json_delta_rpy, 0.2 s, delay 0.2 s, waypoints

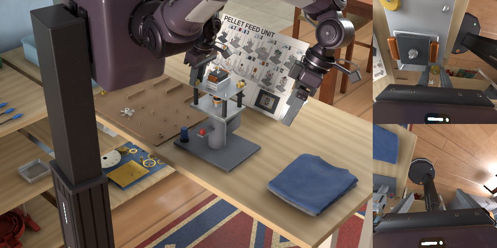R 270 -438 1209, -36 17 -92, -73 -67 16, 110. L 359 89 1022, -9 17 -98, -96 -29 4, 26. Base. Camera -538 -1252 1914, 45 70 -55, 84 -55 -1

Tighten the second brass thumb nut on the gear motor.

{"right": {"position": {"x": 0.8, "y": -0.2, "z": -0.4}, "rotation": {"roll": -0.3, "pitch": 0.0, "yaw": 0.3}}, "left": {"position": {"x": 0.3, "y": -1.6, "z": -0.8}, "rotation": {"roll": -7.1, "pitch": 5.4, "yaw": -47.1}, "grip": 0.09}, "base": {"forward": -0.7, "left": -0.5, "turn_left": 0.0}}
